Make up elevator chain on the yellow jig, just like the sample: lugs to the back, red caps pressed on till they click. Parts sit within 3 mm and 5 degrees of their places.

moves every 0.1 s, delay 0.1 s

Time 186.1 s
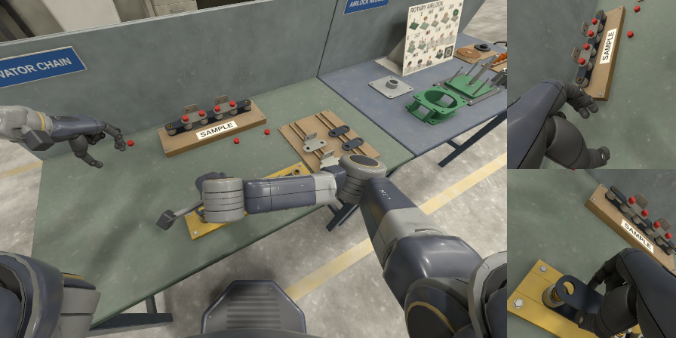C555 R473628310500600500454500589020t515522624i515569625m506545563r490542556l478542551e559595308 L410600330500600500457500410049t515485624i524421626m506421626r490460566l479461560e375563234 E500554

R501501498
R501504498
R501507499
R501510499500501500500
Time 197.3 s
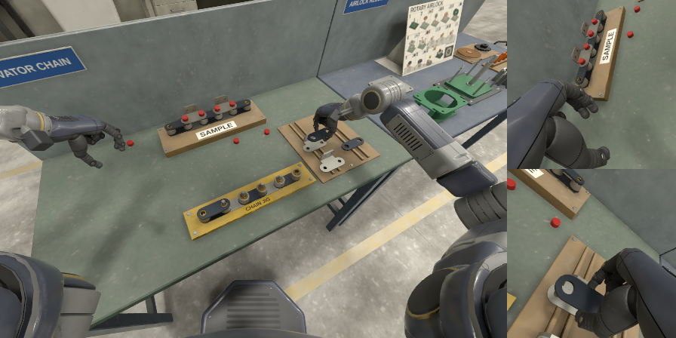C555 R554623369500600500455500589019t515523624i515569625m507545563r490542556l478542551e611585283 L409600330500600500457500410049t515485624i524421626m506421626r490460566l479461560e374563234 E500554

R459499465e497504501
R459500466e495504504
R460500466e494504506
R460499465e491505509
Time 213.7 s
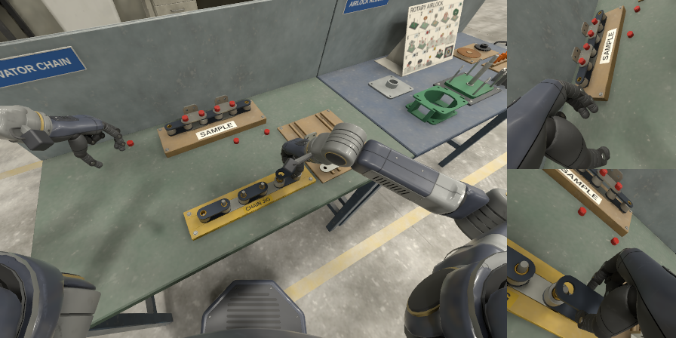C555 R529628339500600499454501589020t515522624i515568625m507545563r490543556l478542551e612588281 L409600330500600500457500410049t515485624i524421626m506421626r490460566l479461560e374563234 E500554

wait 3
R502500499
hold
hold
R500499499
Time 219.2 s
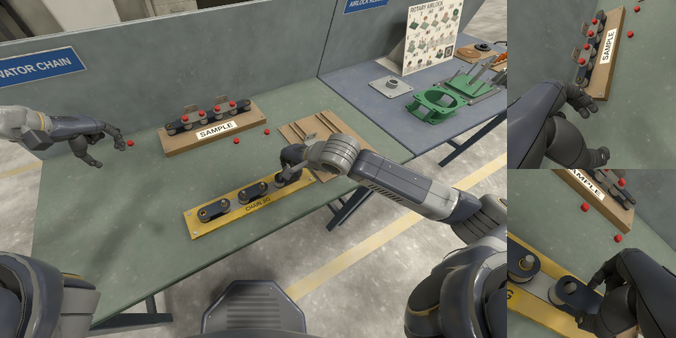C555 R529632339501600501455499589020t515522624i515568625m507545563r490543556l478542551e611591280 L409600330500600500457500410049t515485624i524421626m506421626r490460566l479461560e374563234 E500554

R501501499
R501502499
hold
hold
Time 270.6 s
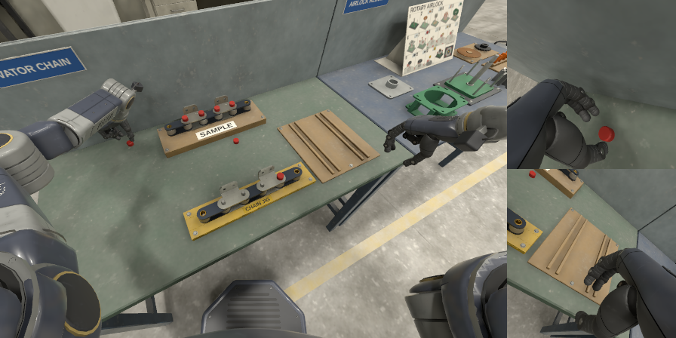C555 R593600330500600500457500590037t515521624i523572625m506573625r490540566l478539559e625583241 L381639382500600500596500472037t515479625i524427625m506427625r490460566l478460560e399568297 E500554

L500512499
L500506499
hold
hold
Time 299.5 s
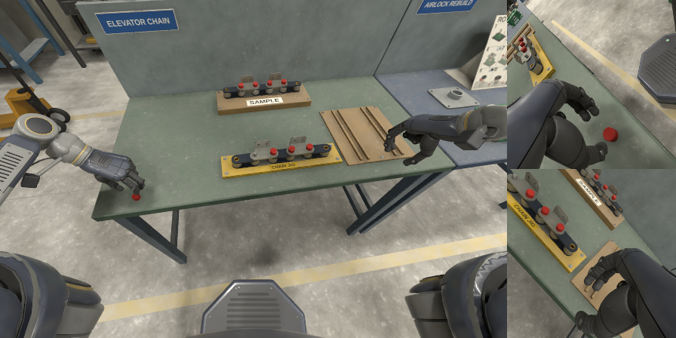C555 R593599331500600500457500590037t515521624i523572625m506573625r490540566l478539559e625582242 L407634324500600500400500507037t515479624i524427625m507427625r490460566l478461559e378582254 E500554

L501521499
L500519498
L500513498
L500506499e500499501
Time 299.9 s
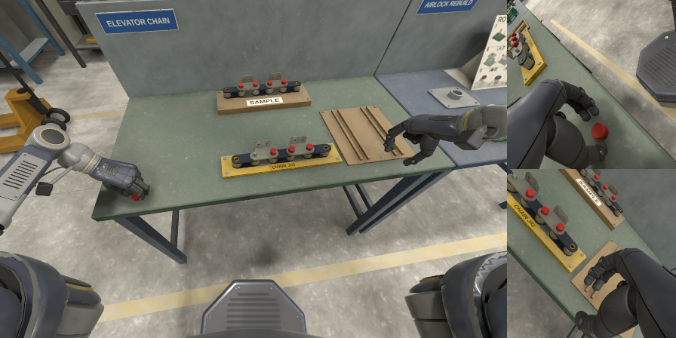C555 R593599331500600500457500590037t515521624i523572625m506573625r490540566l478539559e625582242 L407642324500600500400500507037t515479624i524427625m507427625r490460566l478461559e380586254 E500554

hold
hold
hold
Lt500496500i500504500m500504500
hold
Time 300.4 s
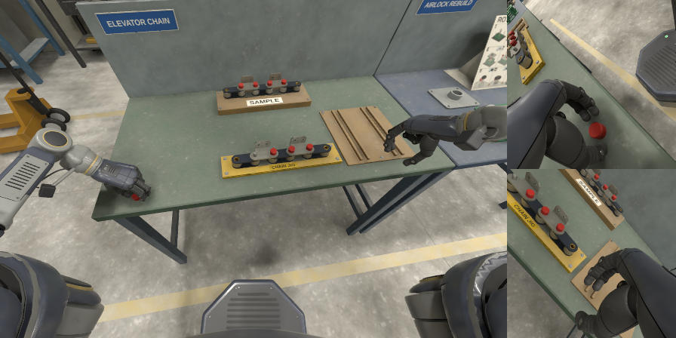C555 R593599331500600500457500590037t515521624i523572625m506573625r490540566l478539559e625582242 L407643324500600500400500507037t515479624i524427625m507427625r490460566l478461559e380586254 E500554

hold
Lt500497500i500504500m500504500
Lt500497501m500504501
Li500504500
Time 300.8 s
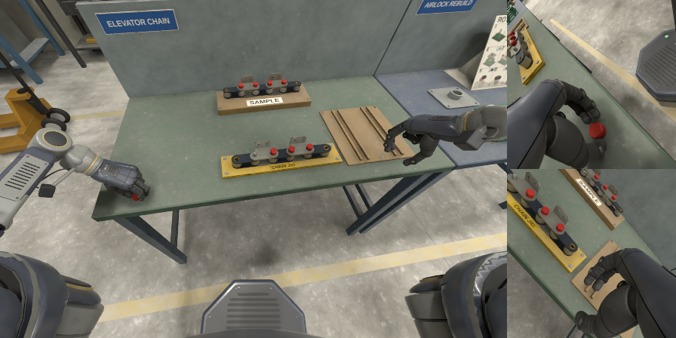C555 R593599331500600500457500590037t515521624i523572625m506573625r490540566l478539559e625582242 L407643324500600500400500507027t515474624i524433625m507432625r490460566l478461559e380586254 E500554

Lt500496500i500504500m500504500
Lt500494500m500506500
Li500504501
Lt500500499i500504500m500505500
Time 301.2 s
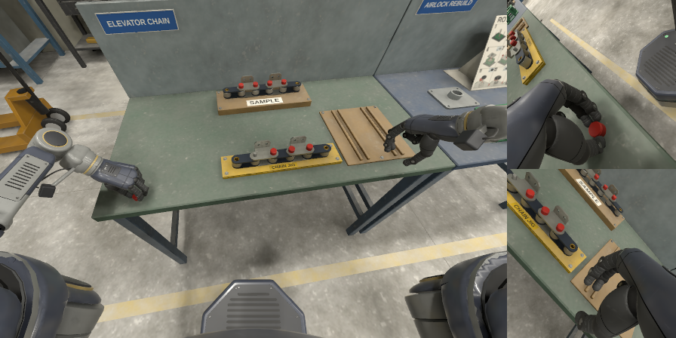C555 R593599331500600500457500590037t515521624i523572625m506573625r490540566l478539559e625582242 L407643324500600500400500507018t515470625i524437625m507438626r490460566l478461559e380586254 E500554

Lt501492497i499503499m499503498r500500499
Lt502483494i499506497m499506496r500500497l501500498
Lt503475491i498508496m499508495
Lt502478493i498510497m500509496r500500497l501500497
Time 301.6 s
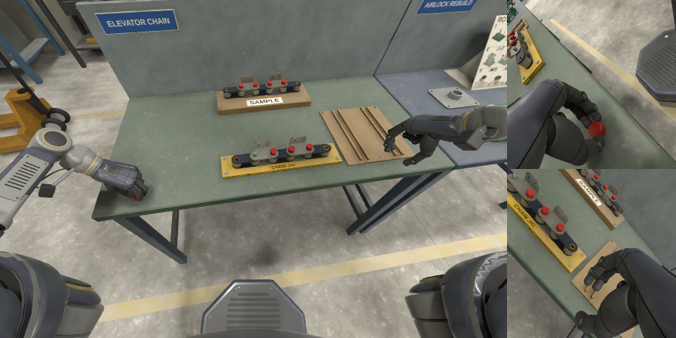C555 R593599331500600500457500590037t515521624i523572625m506573625r490540566l478539559e625582242 L407643324500600500400500507015t515468624i524438625m506439625r490460564l479460558e380586254 E500554

Lt501487496i499507498m500506498r500500497
Ll500500498
Lt500488496m500507497r500500497l500500498
Ll500500498
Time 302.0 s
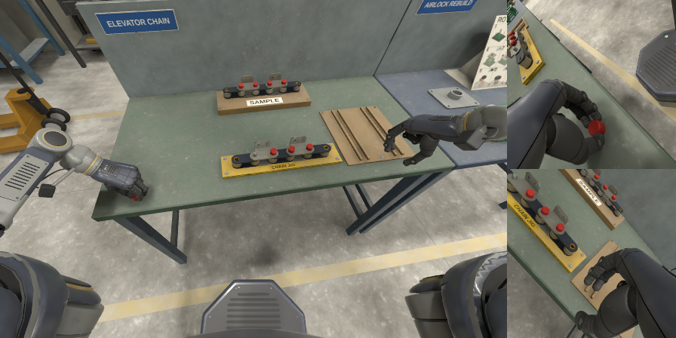C555 R593599331500600500457500590037t515521624i523572625m506573625r490540566l478539559e625582242 L407643324500600500400500507014t515467623i524438625m506438625r490460561l479460556e380586254 E500554

hold
L500496499r500499497l500499498
L500489499
L503480500
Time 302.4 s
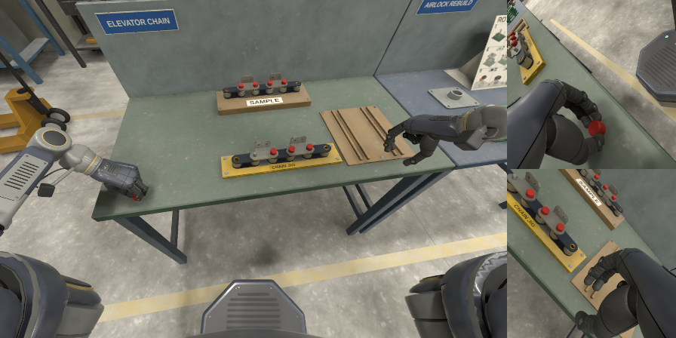C555 R593599331500600500457500590037t515521624i523572625m506573625r490540566l478539559e625582242 L408642324500600500400500507014t515467623i524438625m506439625r490460558l479460553e380586254 E500554

L506471502r499499499l500499498
L513467504501500500500
L521469506501500499500e497486508
L530474509501500499500r500498499
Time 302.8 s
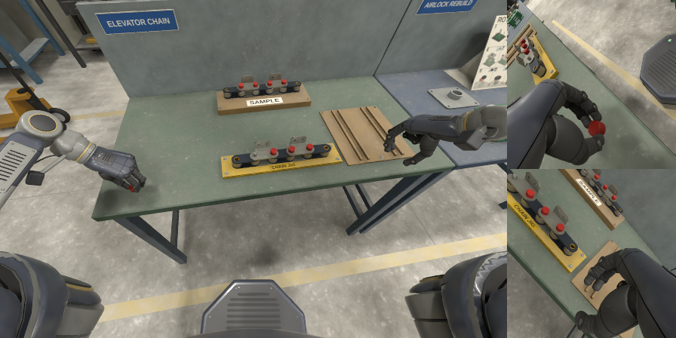C555 R593599331500600500457500590037t515521624i523572625m506573625r490540566l478539559e625582242 L412630326500600501400500507014t515467623i524438625m506439625r490458557l478459551e379582255 E500554

L538479513502500499500
L545485516
L549492516502500498500e508500526
L551497517503500498500e510501527
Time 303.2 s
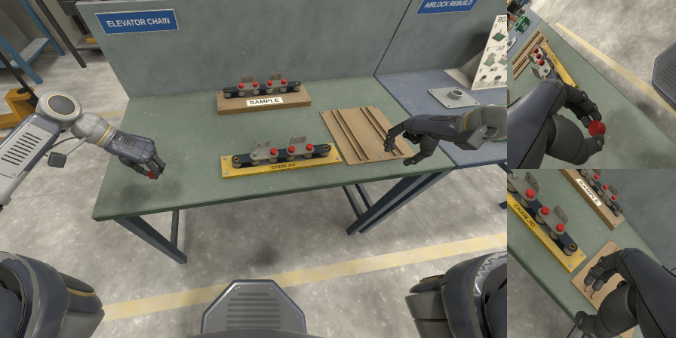C555 R593599331500600500457500590037t515521624i523572625m506573625r490540566l478539559e625582242 L429621332501600503400501508014t515467623i524438625m506439625r490457556l478459551e379579263 E500554

L551499517t501485496i498508498m500508497e513502530
L551499517503500498500t501483495i498509497m500509496e515502531
L550500517t501480494i498510497m499510496e517501531
L550500517503500498500t501480493e520501532
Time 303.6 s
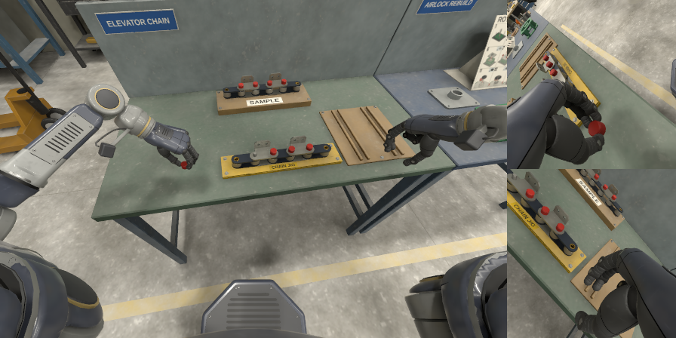C555 R593599331500600500457500590037t515521624i523572625m506573625r490540566l478539559e625582241 L452621340504600506400503508014t515467624i524438625m507439625r490457556l478459551e385579275 E500554

L550500517503500498500e522500532
L550499516503500498500t502481493e525500532
L550499517503500499500e527498531
L550500517503500499500e530499530
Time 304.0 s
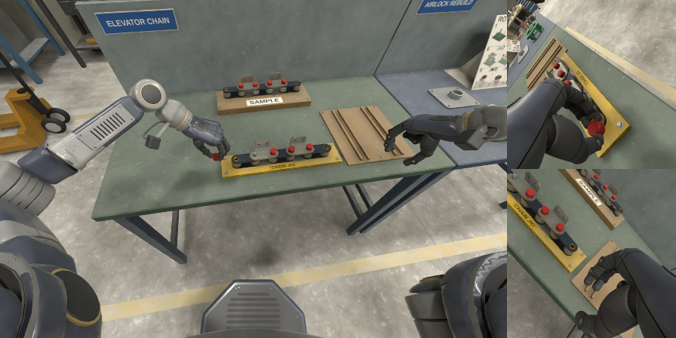C555 R593599330500600500457500590037t515521624i523572625m506573625r490540566l478539559e625582241 L474621348506599509400505508013t514467624i524438625m505439625r490457556l478459551e394579289 E500554

L549502517503500498500e532500528
L545504515503500498500e532501524
L538506512e529501519
L527508509502500499500e522502513
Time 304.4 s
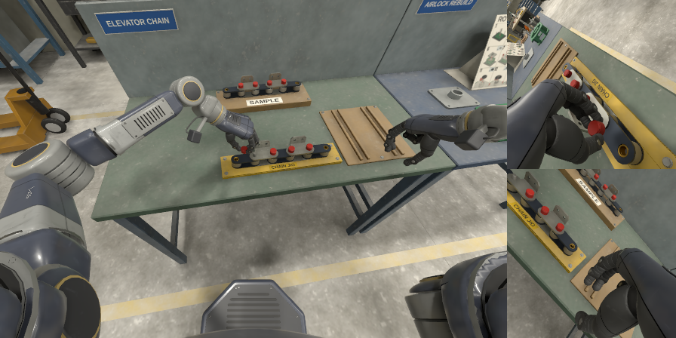C555 R593599330500600500457500590037t515521624i523572625m506573625r490540566l478539559e625582241 L495623355507599512401506509013t514467624i524438625m505439625r490457556l478459551e407579302 E500554

L515509505
L506507502t502485495i498509497m500509496
Lt501488496i499507497m501507497
hold
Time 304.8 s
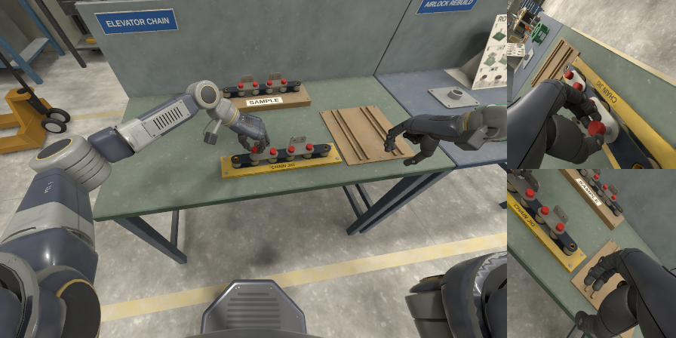C555 R593599330500600500457500590037t515521624i523572625m506573625r490540566l478539559e625582241 L502626358508599514401507509014t514467624i523438625m506439625r490457556l478459551e414580305 E500554

hold
Li499506498
hold
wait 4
L499500498501500502500
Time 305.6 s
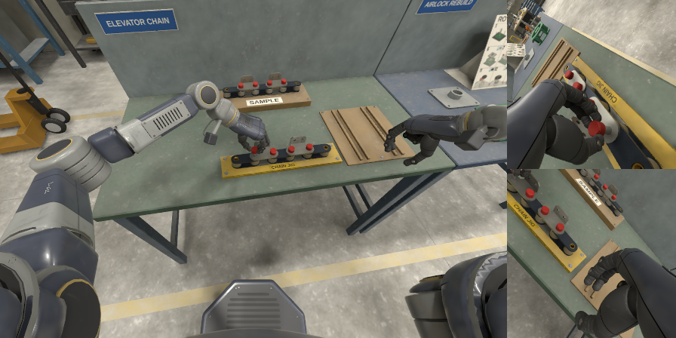C555 R593599330500600500457500590037t515521624i523572625m506573625r490540566l478539559e625582241 L502626358508599514401507509014t514468624i524439624m507439625r490457556l478459551e414580305 E500554

L499500497501500503500
L500499498500500503500
L500500498500500503500
L500501498
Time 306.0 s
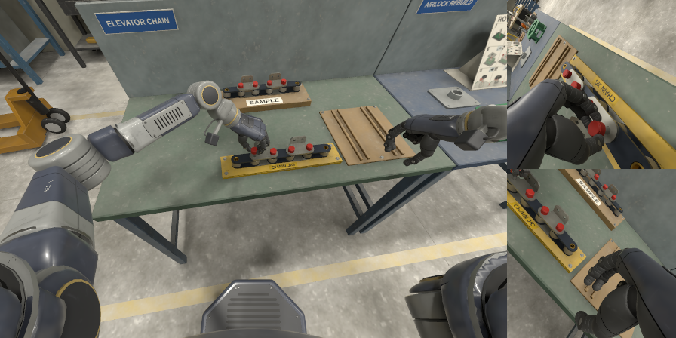C555 R593599330500600500457500590037t515521624i523572625m506573625r490540566l478539559e625582241 L502626358504599514400503509014t514468624i524439624m507439625r490457556l478459551e415578306 E500554

L499503498501500501500
L499506498
L499507499500500500500t502487496
L499507499
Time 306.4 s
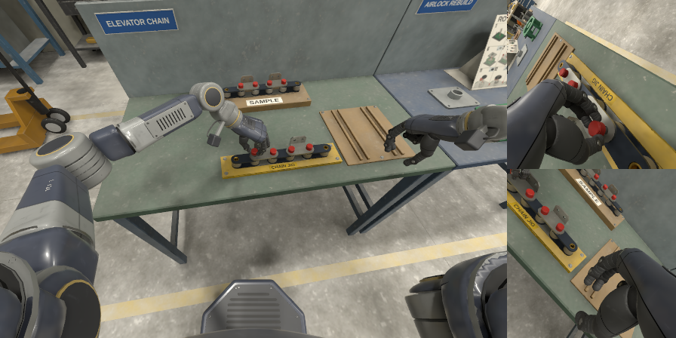C555 R593599330500600500457500590037t515521624i523572625m506573625r490540566l478539559e625582241 L502628357502599515400501509014t514468624i524439624m507439625r490457556l478459551e415578306 E500554

L499507499
L499507499
L499507499
L498509499t502484495i498506498m499507497
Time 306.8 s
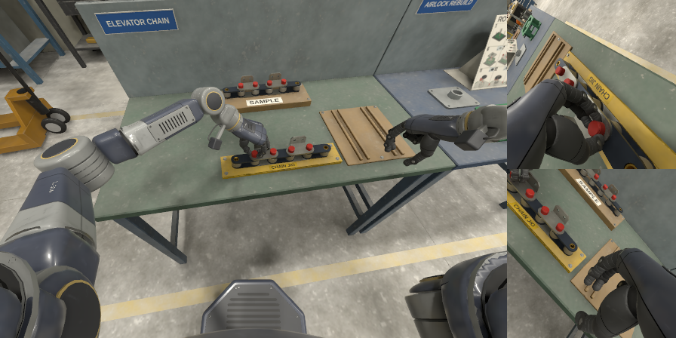C555 R593599330500600500457500590037t515521624i523572625m506573625r490540566l478539559e625582241 L502630357503599515400501509014t515468624i524439624m507439624r490457556l478459551e415581306 E500554

L498509499t503482494i498507498m499508497
L498508499t503479493i499508498m499509497
L498505500
L498502500
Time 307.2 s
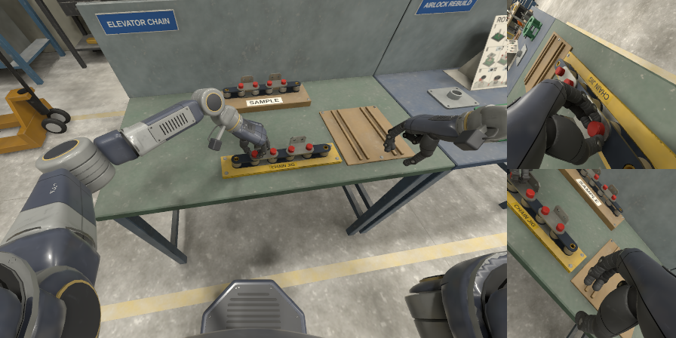C555 R593599331500600500457500590037t515521624i523572625m506573625r490540566l478539559e625582242 L502631358503599515400502509013t514468624i523440624m506440624r490457556l478459551e416581306 E500554

L498500499t503480493
L499498498
L499498498
Lt502484495i498508498m500508497
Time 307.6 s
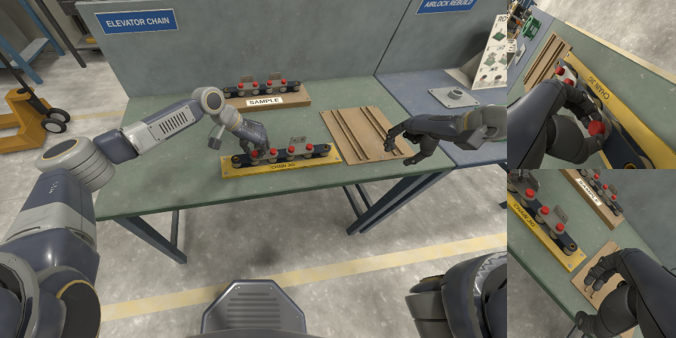C555 R593599330500600500457500590037t515521624i523572625m506573625r490540566l478539559e625582241 L502630357502599515400501509013t515467624i524439624m506439625r490457556l478459551e415580306 E500554

Lt502487496i498506498m500506497
L499498499
Lt502490497i499505498m500505497
Lt500497499i500502499m500502499
Lt500501500i501500500m500499500
Lt500502500i500498500m500498500
Lt500503500i500497500m500497500
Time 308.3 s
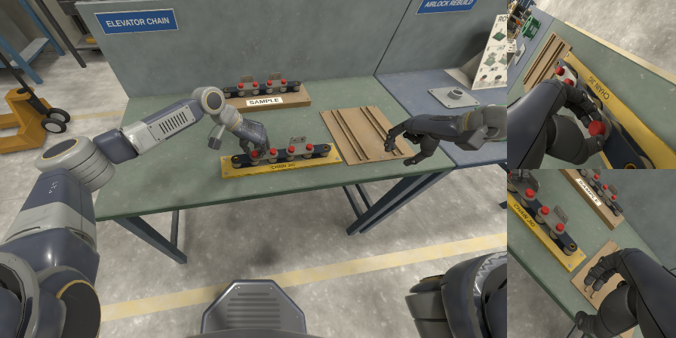C555 R593599330500600500457500590037t515521624i523572625m506573625r490540566l478539559e625582241 L502630357502599515400501509017t515469624i524438625m506438625r490457556l478459551e415580306 E500554

Lt500504500i500496500m500496500
Lt500508500i500491500m500491500r500502503l500500503
Ll500501503
Lt500505500i499495500r500502507l501502506
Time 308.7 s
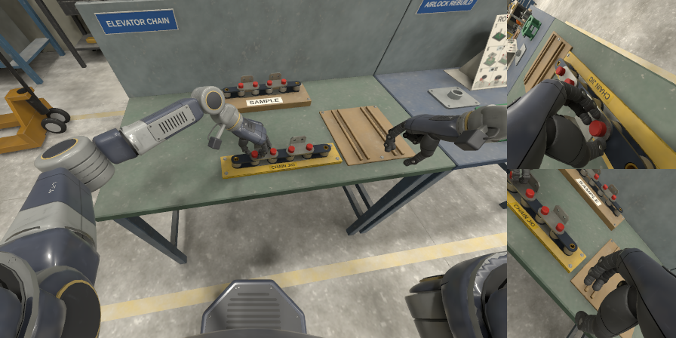C555 R593599330500600500457500590037t515521624i523572625m506573625r490540566l478539559e625582241 L502630357502599515400501509033t515477624i524429625m506429625r490458558l478459553e415580306 E500554

Lr500500504l500501504
Lr500500503l500500503
Lr500500502l500500502
Lr500500502
Lr500500502
L499498499r500500502l501500501
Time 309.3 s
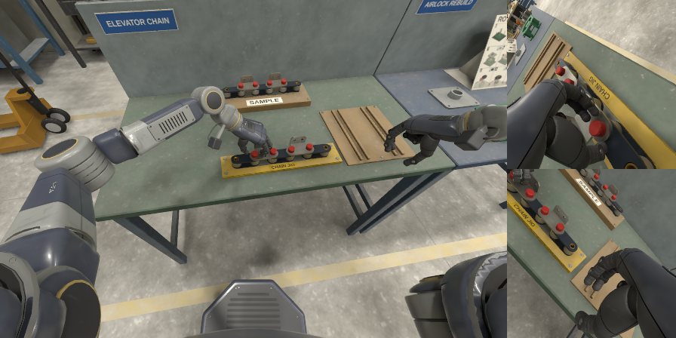C555 R593599330500600500457500590037t515521624i523572625m506573625r490540566l478539559e625582241 L502630357502599515400501509036t514479624i523427625m506428625r490459564l478460558e415580306 E500554

L499493499e500493502
L498484498r500501501
L496473498500499500500l500501501
L493464497500497500500
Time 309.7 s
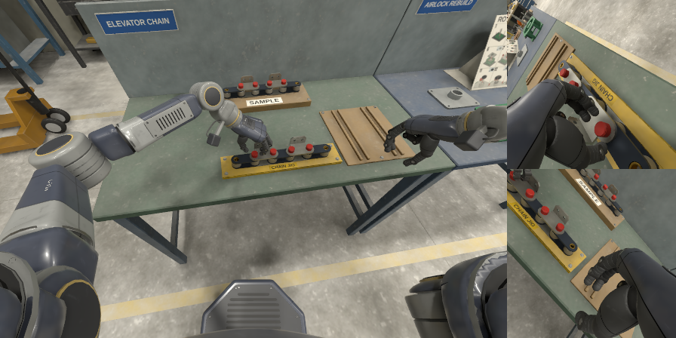C555 R593600330500600500457500590037t515521624i523572625m506573625r490540566l478539559e625582241 L501625357502599515400501509036t514479624i523427625m506428625r490460566l479460559e415578306 E500554

L485460495499495500500e486479497
L476461492499492500500e479478492
L467467490498488500500e471482484
L460474488498485500500e467485478
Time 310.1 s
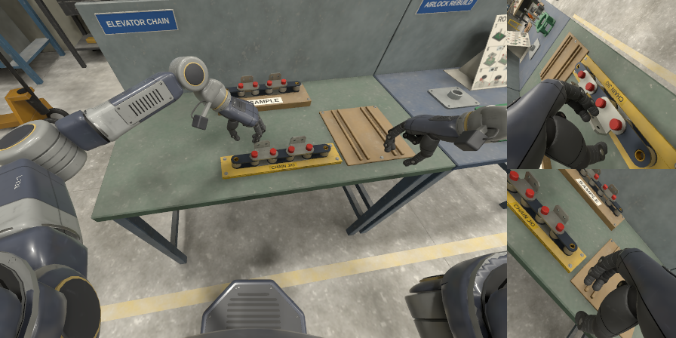C555 R593600330500600500457500590037t515521624i523572625m506573625r490540566l478539559e625582241 L494609355501599514400501498036t514479624i523427625m506428625r490460566l478461560e408570304 E500554

L455482486498484500500
L452489485498483500500
L450494485497482500500e467498463
L450497485497481499500e471496462
